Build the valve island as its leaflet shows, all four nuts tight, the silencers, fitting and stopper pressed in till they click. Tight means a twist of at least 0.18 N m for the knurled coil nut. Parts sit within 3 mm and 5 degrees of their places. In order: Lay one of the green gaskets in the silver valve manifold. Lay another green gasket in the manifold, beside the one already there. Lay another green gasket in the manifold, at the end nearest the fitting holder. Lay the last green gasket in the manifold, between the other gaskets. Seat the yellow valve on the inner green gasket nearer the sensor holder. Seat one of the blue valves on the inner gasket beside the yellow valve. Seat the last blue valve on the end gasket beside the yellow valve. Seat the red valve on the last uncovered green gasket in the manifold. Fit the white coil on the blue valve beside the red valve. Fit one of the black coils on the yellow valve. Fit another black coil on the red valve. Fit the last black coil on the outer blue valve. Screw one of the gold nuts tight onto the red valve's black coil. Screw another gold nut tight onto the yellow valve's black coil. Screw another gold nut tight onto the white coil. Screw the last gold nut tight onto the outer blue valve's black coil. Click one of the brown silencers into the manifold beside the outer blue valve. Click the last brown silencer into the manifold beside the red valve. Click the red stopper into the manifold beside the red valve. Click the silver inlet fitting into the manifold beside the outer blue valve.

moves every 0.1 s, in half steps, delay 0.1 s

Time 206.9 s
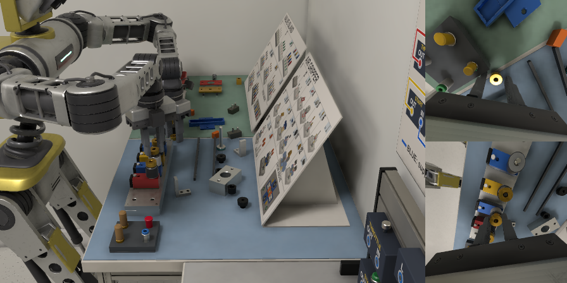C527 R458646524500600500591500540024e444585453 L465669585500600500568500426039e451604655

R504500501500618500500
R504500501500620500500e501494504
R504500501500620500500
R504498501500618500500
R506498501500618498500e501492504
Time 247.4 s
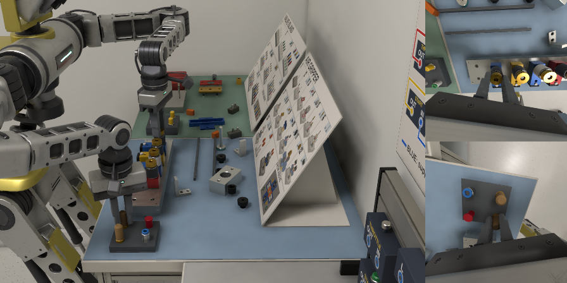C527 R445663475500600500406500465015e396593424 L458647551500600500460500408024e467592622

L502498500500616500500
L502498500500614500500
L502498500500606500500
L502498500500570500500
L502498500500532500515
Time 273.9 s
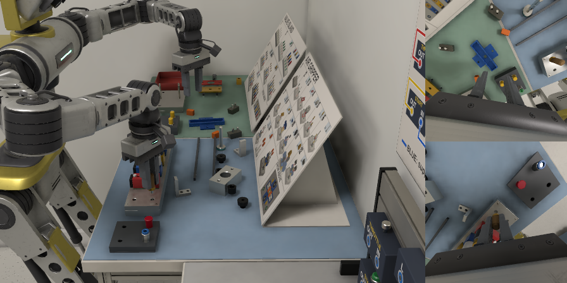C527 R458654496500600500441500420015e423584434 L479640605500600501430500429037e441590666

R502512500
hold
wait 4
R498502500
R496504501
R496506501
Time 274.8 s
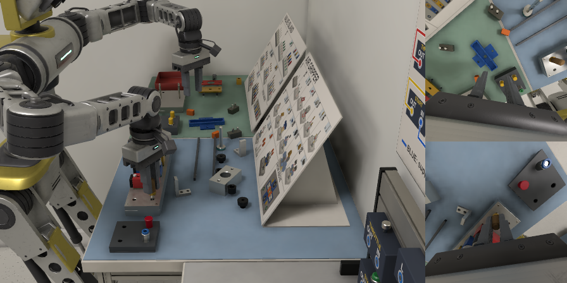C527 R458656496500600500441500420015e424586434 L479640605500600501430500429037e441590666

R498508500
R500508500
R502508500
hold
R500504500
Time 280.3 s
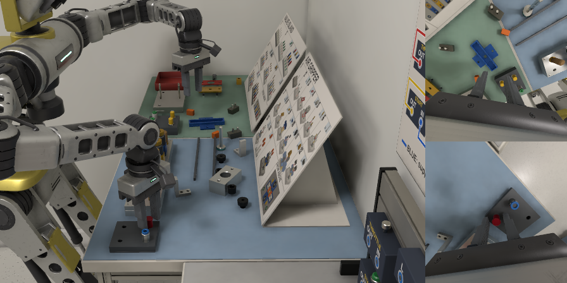C527 R459663474500600500441500420031e407590426 L479640605500600501430500429037e441590666

hold
R500500500500500500476
hold
hold
hold
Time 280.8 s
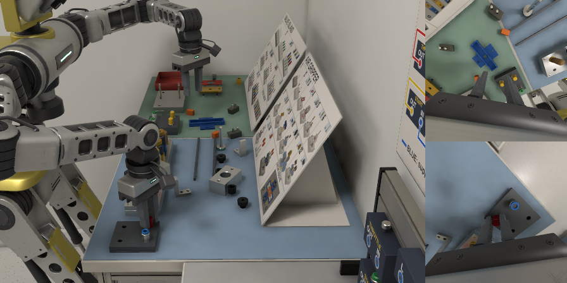C527 R459663474500600500441500420016e407590426 L479640605500600501430500429037e441590666

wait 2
R500498502
R500488502
R500472502
R500446502
R499426504
R490432519
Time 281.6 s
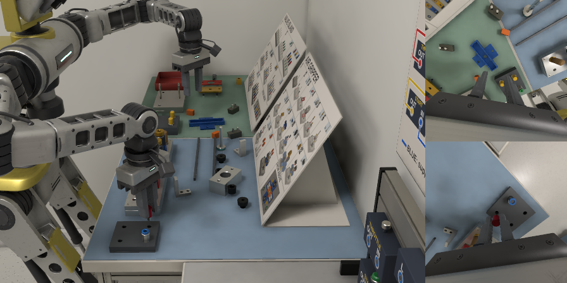C527 R459654475500600500441500420016e406589426 L479640605500600501430500429037e441590666

R480450537
R469472562e527480510
R460492580e543480517
R461514576
R470528560
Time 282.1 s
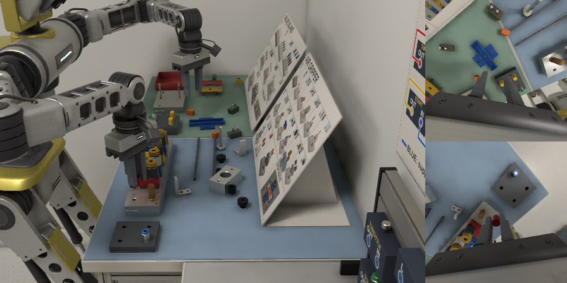C527 R451646490501600499441500420016e411584428 L479640605500600501430500429037e441590666

R483538534
R491544514
R497536505
R500524500
R500512500
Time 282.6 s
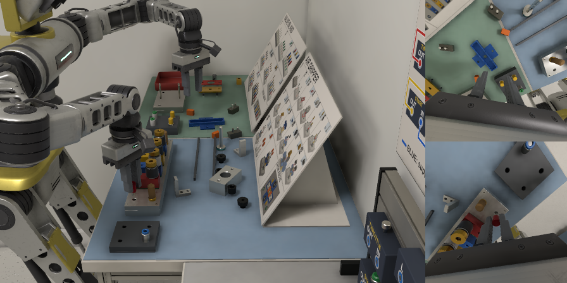C527 R447655496500600500441500420016e419587431 L479640605500600501430500429037e441590666

hold
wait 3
R502502498
R502504498
R500508500
R500508500
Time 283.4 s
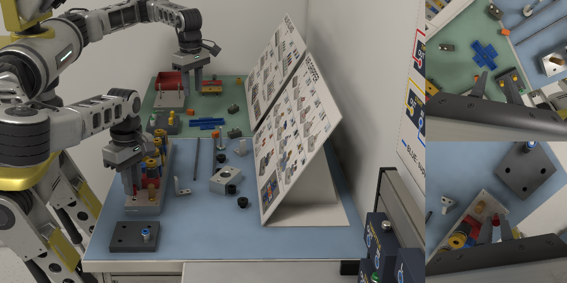C527 R448657496500600500441500420016e419588431 L479640605500600501430500429037e441590666

R500508500
R502508498
hold
R500502500
hold
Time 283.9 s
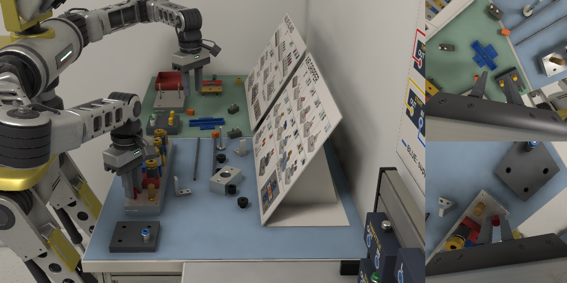C527 R448659496500600500441500420016e419588431 L479640605500600501430500429037e441590666

hold
R500504500
R500506500
R500510500
R500510500
R500508500
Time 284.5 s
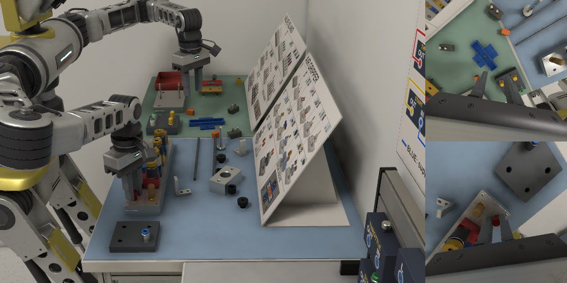C527 R448660496500600500441500420016e419589432 L479640605500600501430500429037e441590666

hold
R500504498
R500500498
R500498500
R500496500
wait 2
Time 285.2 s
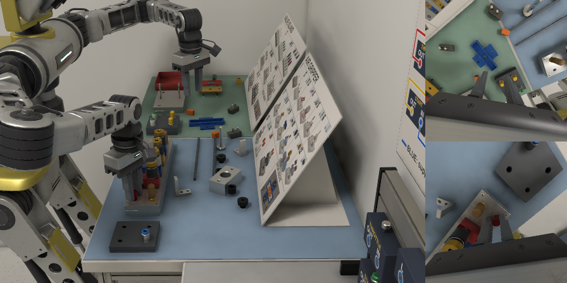C527 R448660496500600500441500420016e420589432 L479640605500600501430500429037e441590666

R500496498500502500515
R500496498500502500513
R500498500500500500500
hold
hold
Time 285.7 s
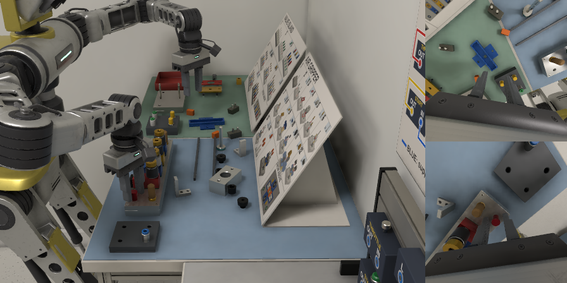C527 R448660496500600500440500420029e419589432 L479640605500600501430500429037e441590666

hold
R500494500
R500482500
R500460500e493478497
R500432500e489464496
R501424496
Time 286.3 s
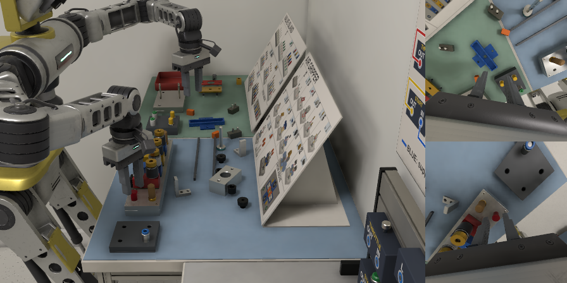C527 R448653496500600500440500420029e419587431 L479640605500600501430500429037e441590666

R504438489
R511460467
R521480436
R527494410
R532500393
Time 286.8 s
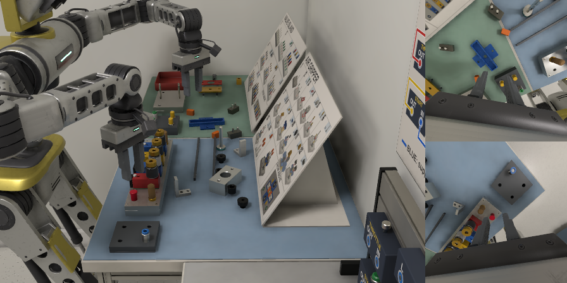C527 R451641486500600500440500420029e410583428 L479640605500600500430500429037e441590666

R531508397
R526516414
R518528441
R510540469
R506536489
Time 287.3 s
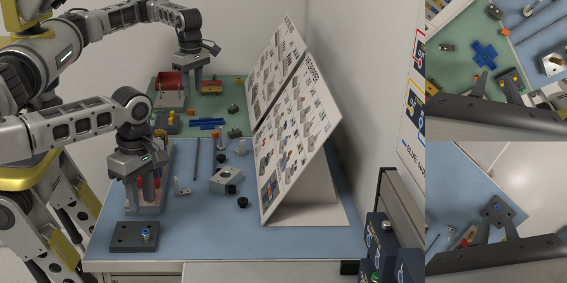C527 R458645463500600500440500420029e397588424 L479640605500600500430500429037e441590666

R501522496
R500508500
hold
hold
hold
R500506500
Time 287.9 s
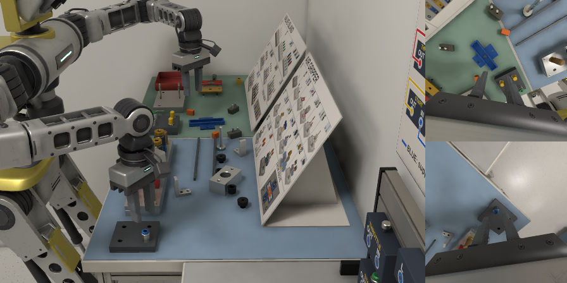C527 R458650462500600500440500420029e397589424 L479640605500600501430500429037e441590666

R500516500
R500532500
R500546500
R500550500e509502504
R500544500
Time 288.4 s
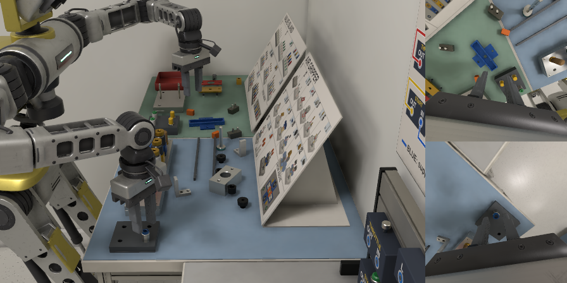C527 R458658462499600500440500420029e398591424 L479640605500600501430500429037e441590666

R500530502
R500518500
hold
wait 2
R500500502500500500471
hold
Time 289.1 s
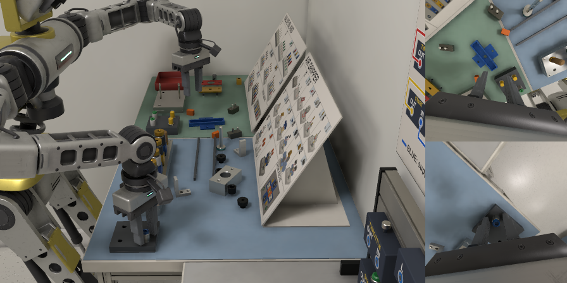C527 R458664462500600500440500420029e400591424 L479640605500600501430500429037e441590666

R500500500
hold
hold
hold
R500492500
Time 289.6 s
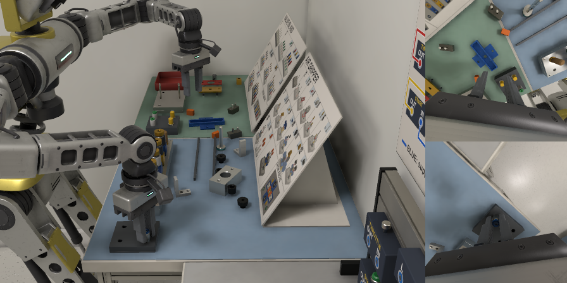C527 R458664462500600500440500420014e400591424 L479640605500600501430500429037e441590666

R500482500
R500460500
R500432500
R498414511
R496412529
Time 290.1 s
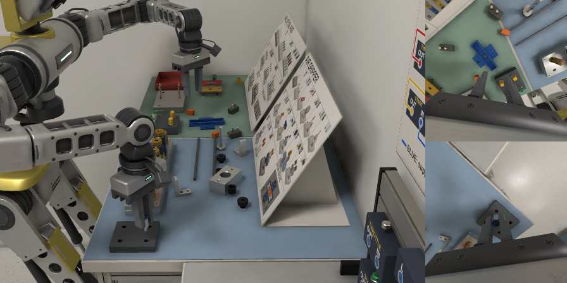C527 R458652463500600500440500420014e398590424 L479640605500600501430500429037e441590666

R496426558
R493448590e555464517
R492470612
R490486623
R489498627
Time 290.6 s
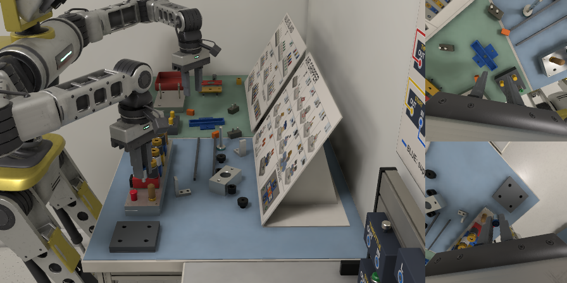C527 R456636485500600499440499420014e409582428 L479640605500600501430500429037e441590666

R490502629
R490502629e599468577
R490502629
R492500629
R490500631
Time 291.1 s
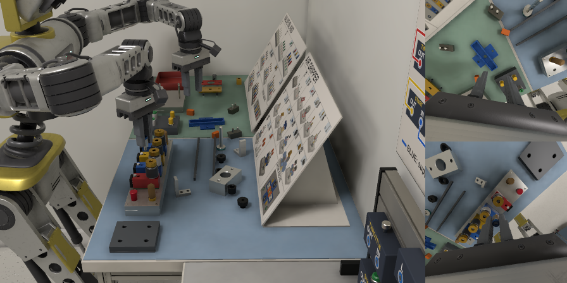C527 R453637520500600499440499420014e437574448 L479640605500600501430501429037e441590666

R490502631
R492502629
R492504621
R491508608
R494518585
